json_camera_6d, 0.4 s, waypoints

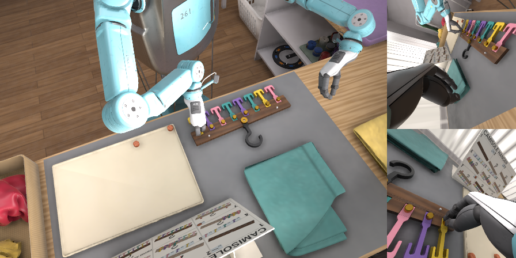R 23 -1 970, 5 49 87, 8 87 -49, 0, tips 15 43 124, 24 49 125, 6 49 123. L 454 -119 887, 21 83 51, 86 -41 31, 10, tips 15 -34 124, 21 -59 125, 4 -59 125. Base. Camera 880, -5 -49 -87
{"right": {"position": [0.023, -0.001, 0.970], "rotation": [0.996, -0.093, -0.007, 0.078, 0.867, -0.491], "gripper": 0.000, "thumb": [0.015, 0.043, 0.124], "index": [0.024, 0.049, 0.125], "middle": [0.006, 0.049, 0.123]}, "left": {"position": [0.454, -0.119, 0.887], "rotation": [-0.463, -0.370, 0.805, 0.860, -0.408, 0.307], "gripper": 0.010, "thumb": [0.015, -0.034, 0.124], "index": [0.021, -0.059, 0.125], "middle": [0.004, -0.059, 0.125]}, "base": [0.000, 0.000, 0.000]}

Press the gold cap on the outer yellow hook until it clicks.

{"right": {"position": [0.022, -0.002, 0.964], "rotation": [0.996, -0.088, -0.004, 0.075, 0.868, -0.492], "gripper": 0.000, "thumb": [0.016, 0.053, 0.120], "index": [0.023, 0.045, 0.124], "middle": [0.006, 0.048, 0.123]}, "left": {"position": [0.455, -0.118, 0.886], "rotation": [-0.463, -0.371, 0.805, 0.860, -0.408, 0.307], "gripper": 0.010, "thumb": [0.015, -0.034, 0.124], "index": [0.021, -0.059, 0.125], "middle": [0.004, -0.059, 0.125]}, "base": [0.000, 0.000, 0.000]}
